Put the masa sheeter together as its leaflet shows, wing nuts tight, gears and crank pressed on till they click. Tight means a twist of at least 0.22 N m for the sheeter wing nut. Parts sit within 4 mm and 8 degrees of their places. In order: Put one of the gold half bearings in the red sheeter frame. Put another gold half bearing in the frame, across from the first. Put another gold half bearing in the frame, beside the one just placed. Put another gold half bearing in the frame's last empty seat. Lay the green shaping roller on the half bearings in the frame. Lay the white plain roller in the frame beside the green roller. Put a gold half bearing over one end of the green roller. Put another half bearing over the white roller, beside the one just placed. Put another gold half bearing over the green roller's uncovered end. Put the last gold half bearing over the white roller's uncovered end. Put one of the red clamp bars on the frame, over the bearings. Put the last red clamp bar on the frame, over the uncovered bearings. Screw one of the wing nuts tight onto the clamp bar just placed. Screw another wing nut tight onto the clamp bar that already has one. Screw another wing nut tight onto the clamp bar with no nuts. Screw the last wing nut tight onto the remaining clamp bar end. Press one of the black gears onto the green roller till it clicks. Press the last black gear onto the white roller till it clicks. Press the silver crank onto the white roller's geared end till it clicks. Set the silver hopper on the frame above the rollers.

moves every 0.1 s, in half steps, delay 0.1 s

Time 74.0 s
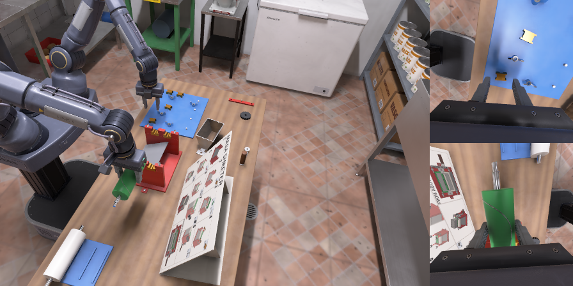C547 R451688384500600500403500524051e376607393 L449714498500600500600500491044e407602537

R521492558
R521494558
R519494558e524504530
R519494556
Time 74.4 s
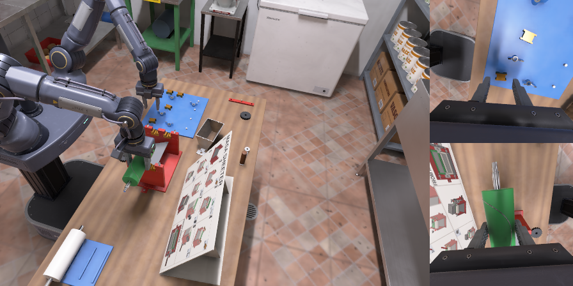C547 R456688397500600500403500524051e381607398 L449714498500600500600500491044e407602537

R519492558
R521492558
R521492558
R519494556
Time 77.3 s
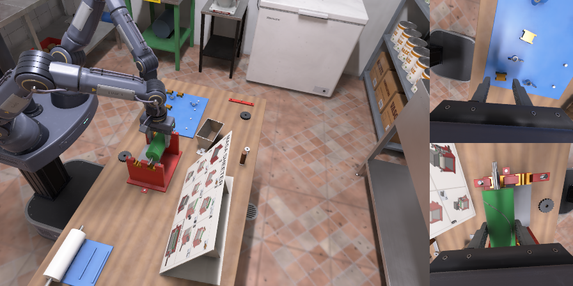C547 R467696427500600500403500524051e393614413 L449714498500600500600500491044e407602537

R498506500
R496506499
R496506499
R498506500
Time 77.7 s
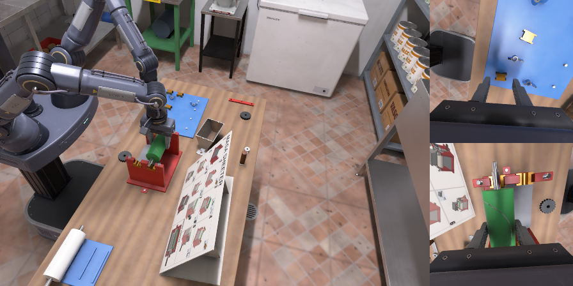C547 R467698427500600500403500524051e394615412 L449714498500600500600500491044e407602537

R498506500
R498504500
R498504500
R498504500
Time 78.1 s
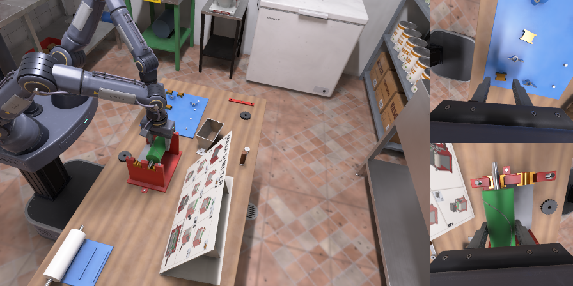C547 R468701427500600500403500524051e395616412 L449714498500600500600500491044e407602537

R498506500
R496506499
R496506499
R498504500
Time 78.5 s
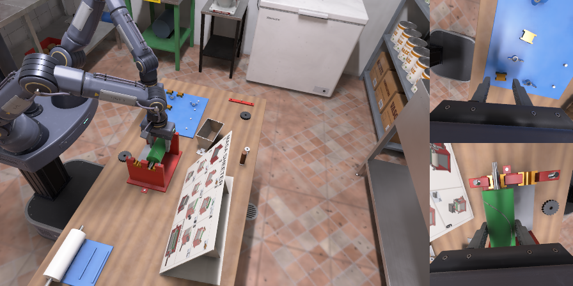C547 R467703427500600500403500524051e395616412 L449714498500600500600500491044e407602537

R498506500
R498506500
R498506500
R498504501
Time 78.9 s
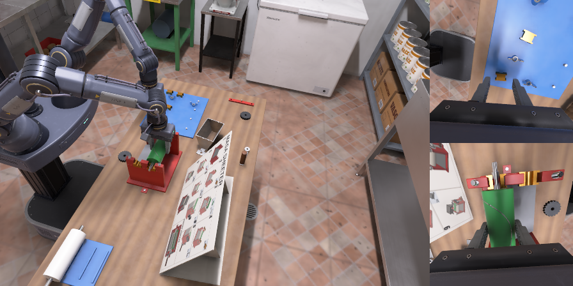C547 R468705426500600500403500524051e396617412 L449714498500600500600500491044e407602537

R498504501
hold
hold
hold
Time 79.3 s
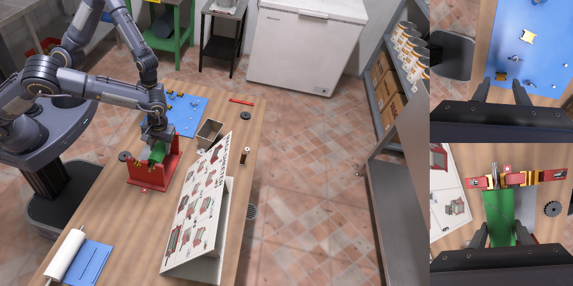C547 R468706427500600500403500524051e396617413 L449714498500600500600500491044e407602537

R498502500502500500519
hold
hold
hold
hold
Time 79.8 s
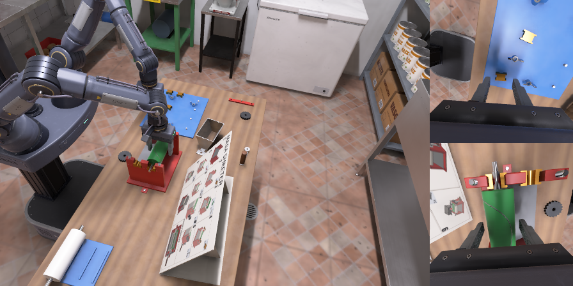C547 R468706427500600500403500524070e396618412 L449715498500600500600500491044e407602537

hold
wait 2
R496486499
R496470499
R498454501
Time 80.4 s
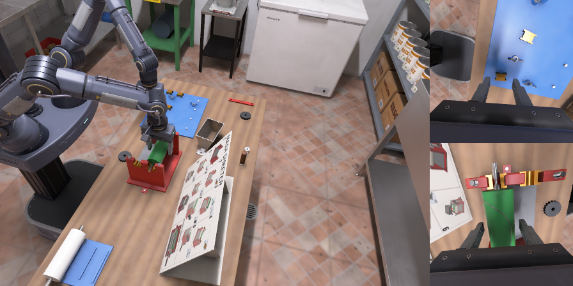C547 R467703426500600500403500524070e395616412 L449714498500600500600500491044e407602537

R498446500
R492444490
R482450479
R474466463
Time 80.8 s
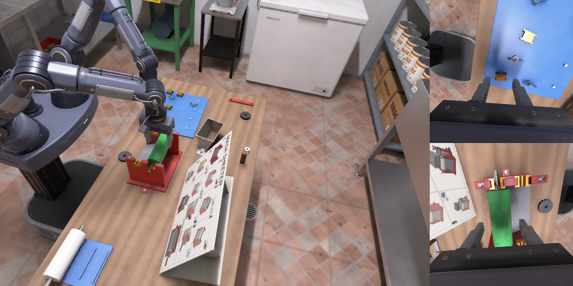C547 R466692425500600500403500524070e391612411 L449714498500600500600500491044e407602537

R467484451
R461496441
R455498438
R455500438
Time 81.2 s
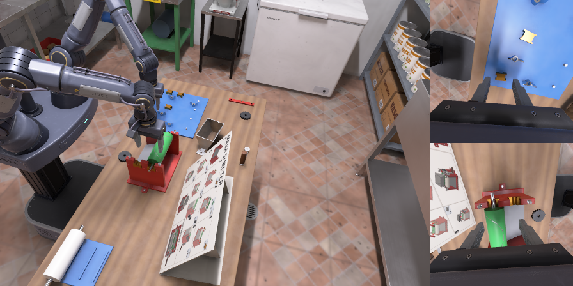C547 R458690413500600500403500524070e384608404 L449714498500600500600500491044e407602537

R454500435
R457502438
R457500438
R456500436
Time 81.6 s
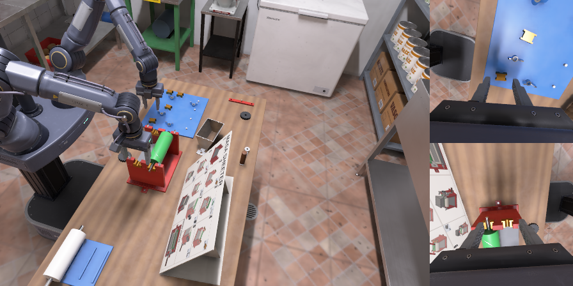C547 R449691399500600501403500524070e376604397 L449714498500600500600500491044e407602537

R454500434
R456500434
R458500436
R457502438
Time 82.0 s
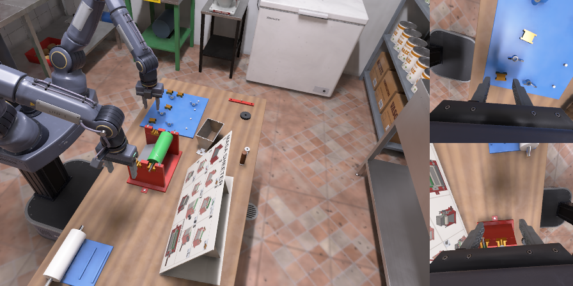C547 R440691385500600501403500524070e368602392 L449714498500600500600500491044e407602537

R455504438
R455508440
R456512442
R456518442
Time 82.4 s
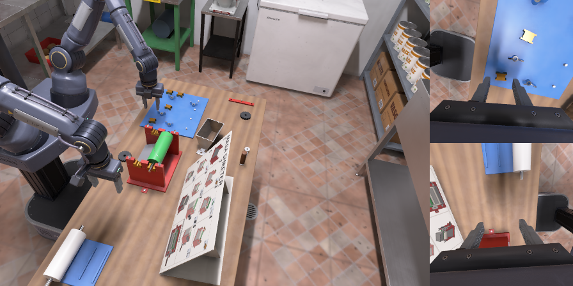C547 R431693371500600501403500524070e362601388 L449714498500600500600500491044e407602537

R458522445
R455524446
R454526442
R458524445
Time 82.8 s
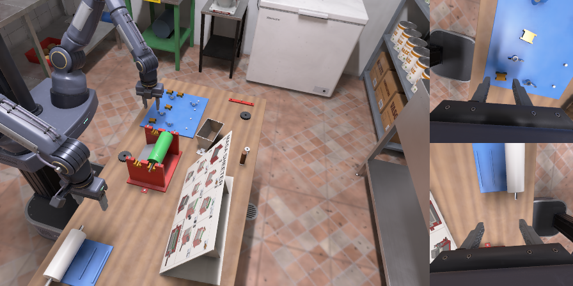C547 R422699359500600501403500524070e358602384 L449714498500600500600500491044e407602537

R456526442
R458526445
R458526445
R458526445
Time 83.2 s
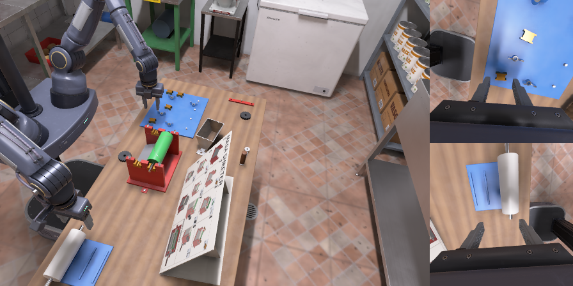C547 R414705346500600501403500524070e356604379 L449714498500600500600500491044e407602537

R458526445e500512484
R462532452
R470540462
R481550477
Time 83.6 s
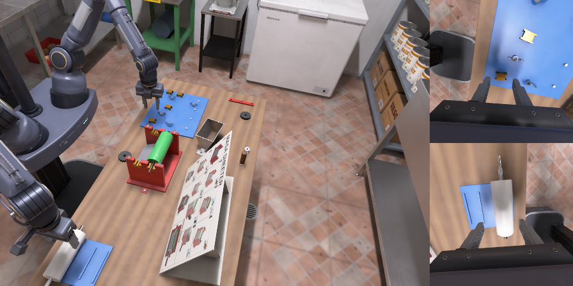C547 R406712335500600501403500524070e356607375 L449714498500600500600500491044e407602537

R490558489
R497556497498500500500
R498548500
R498538501
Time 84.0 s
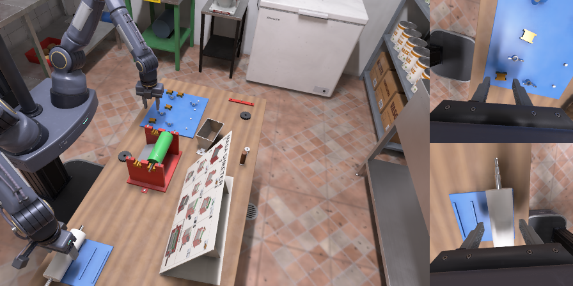C547 R405724334500600500403500524070e360613371 L449714498500600500600500491044e407602537

R497526503
R499512504
hold
hold
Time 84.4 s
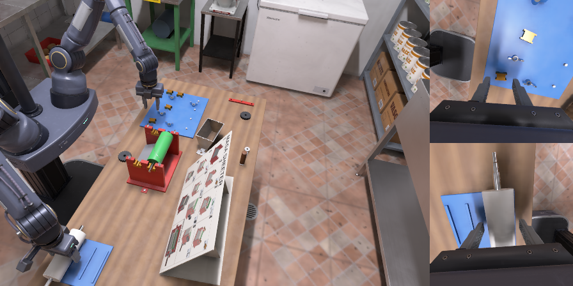C547 R405728334500600500403500524070e361614370 L449714498500600500600500491044e407602537

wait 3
R500498502
hold
hold
R500498502500500500460
R500498502500500500460
R500498502500500500460
R500498502500500500460
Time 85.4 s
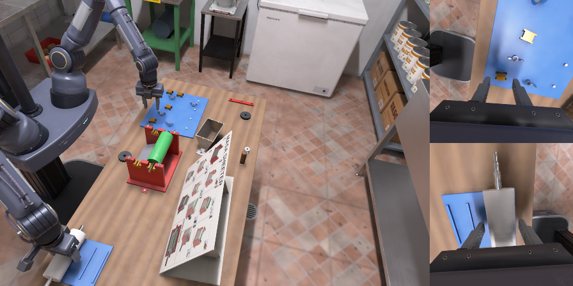C547 R405728334500600500403500524054e362614370 L449714498500600500600500491044e407602537

R500498502500500500460
R502498500500500500490
R500498500500500500490
R500498502499500498490
